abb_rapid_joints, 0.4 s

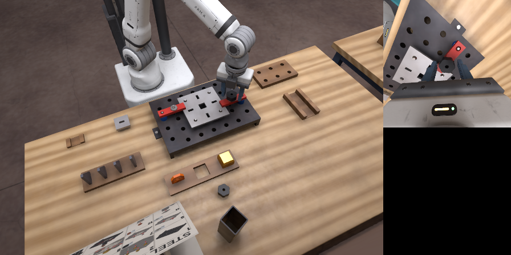R joints -33 11 111 0 58 79, 435 246 886, 0 0 -100, 72 70 0, 51. Torso joints 318. Base. Camera 909 -76 1522, -53 17 -83, 38 92 -5
MoveAbsJ [-33.2,11.2,110.8,0.2,58.1,79.0], vmax, fine, tool0;
g_MoveTo 51.0;
Set_torso [318.3];
Set_base [0.0,0.0,0.0];

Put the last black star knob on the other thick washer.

MoveAbsJ [-31.8,9.3,106.1,0.2,64.7,74.6], vmax, fine, tool0;
g_MoveTo 58.6;
